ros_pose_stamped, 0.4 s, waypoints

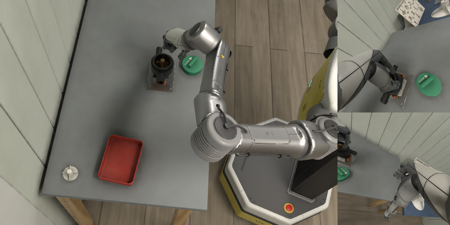R 533 -226 235, 0 0 -100, 100 0 0, 104, tips 9 -10 133, 25 112 135, 7 113 135, -11 113 131. L 626 61 134, 0 0 -100, -92 38 0, 13, tips 15 -30 134, 16 -72 136, 7 -46 79, -11 -44 71. Base. Camera 404 839 1245, 12 -44 -89, -92 -38 6
right_pose: {position: {x: 0.5331, y: -0.2258, z: 0.2348}, orientation: {x: -0.707, y: -0.707, z: 0.000, w: 0.000}}
right_gripper: {position: 0.1037}
right_thumb: {thumb_x: 0.0088, thumb_y: -0.0099, thumb_z: 0.1331}
right_index: {index_x: 0.0249, index_y: 0.1123, index_z: 0.1349}
right_middle: {middle_x: 0.0065, middle_y: 0.1127, middle_z: 0.1353}
right_ring: {ring_x: -0.0114, ring_y: 0.1131, ring_z: 0.1313}
left_pose: {position: {x: 0.6255, y: 0.0610, z: 0.1345}, orientation: {x: -0.555, y: 0.832, z: 0.001, w: 0.000}}
left_gripper: {position: 0.0132}
left_thumb: {thumb_x: 0.0151, thumb_y: -0.0298, thumb_z: 0.1342}
left_index: {index_x: 0.0163, index_y: -0.0721, index_z: 0.1356}
left_middle: {middle_x: 0.0069, middle_y: -0.0463, middle_z: 0.0792}
left_ring: {ring_x: -0.0109, ring_y: -0.0437, ring_z: 0.0708}
base: {forward: 0.0000, left: 0.0000, turn_left: 0.000}

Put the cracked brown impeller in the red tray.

right_pose: {position: {x: 0.5334, y: -0.2253, z: 0.2346}, orientation: {x: -0.707, y: -0.707, z: 0.001, w: 0.001}}
left_pose: {position: {x: 0.6616, y: 0.0956, z: 0.1290}, orientation: {x: -0.523, y: 0.852, z: -0.001, w: 0.000}}
left_thumb: {thumb_x: 0.0153, thumb_y: -0.0296, thumb_z: 0.1343}
left_index: {index_x: 0.0161, index_y: -0.0711, index_z: 0.1355}
left_middle: {middle_x: 0.0066, middle_y: -0.0465, middle_z: 0.0801}
left_ring: {ring_x: -0.0109, ring_y: -0.0437, ring_z: 0.0715}
